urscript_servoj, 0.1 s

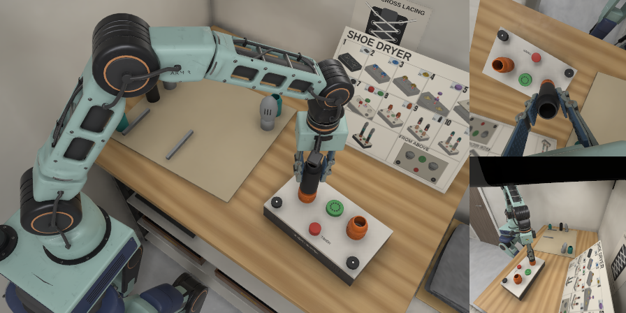R joints 41 32 -6 86 4 63 -78, 413 -385 959, 0 1 -100, -51 86 0, 42. Torso joints 305. Base. Camera -115 -528 1746, 49 33 -81, 52 -86 -4
servoj([0.7137, 0.5507, -0.1093, 1.4967, 0.0685, 1.1011, -1.3685])
rq_move(178)
set_torso([0.305])
set_base([0.000, 0.000, 0.0000])

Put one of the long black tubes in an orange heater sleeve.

servoj([0.7146, 0.5580, -0.1079, 1.5064, 0.0696, 1.0833, -1.3693])
rq_move(199)
